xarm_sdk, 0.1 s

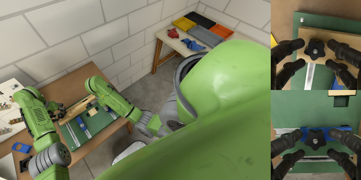R 440 -78 94, 0 1 -100, 100 3 0, 38, tips 18 -27 146, 18 27 146, -18 26 147, -18 -27 146. L 568 189 94, 0 0 -100, 15 -99 0, 33, tips 18 24 146, 18 -25 146, -18 -25 147, -18 24 147. Base. Camera 87 -41 818, 39 -31 -86, -61 -79 0
right.set_servo_cartesian([440.4, -78.4, 93.8, 180.0, -0.3, 91.4])
right.set_gripper_position(253)
right.move_thumb(18.3, -26.7, 146.4)
right.move_index(18.4, 26.8, 146.2)
right.move_middle(-18.4, 26.1, 146.6)
right.move_ring(-18.4, -26.5, 146.3)
left.set_servo_cartesian([568.5, 189.2, 94.3, 180.0, -0.1, 8.7])
left.set_gripper_position(221)
left.move_thumb(18.4, 24.0, 146.3)
left.move_index(18.4, -24.7, 146.5)
left.move_middle(-18.4, -24.6, 146.7)
left.move_ring(-18.4, 24.3, 146.6)
base.move(0.0, 0.0, 0.0)

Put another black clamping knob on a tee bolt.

right.set_servo_cartesian([429.9, -86.7, 104.5, 180.0, 0.0, 103.3])
right.set_gripper_position(251)
right.move_thumb(18.2, -26.5, 146.2)
right.move_index(18.4, 27.1, 146.2)
right.move_middle(-18.4, 26.2, 146.5)
right.move_ring(-18.4, -27.1, 146.0)
left.set_servo_cartesian([544.2, 189.5, 118.4, 180.4, 0.3, 18.2])
left.set_gripper_position(252)
left.move_thumb(18.4, 26.9, 146.3)
left.move_index(18.4, -26.8, 146.5)
left.move_middle(-18.4, -26.8, 146.7)
left.move_ring(-18.4, 26.2, 146.6)
base.move(-0.1, 0.0, 0.0)
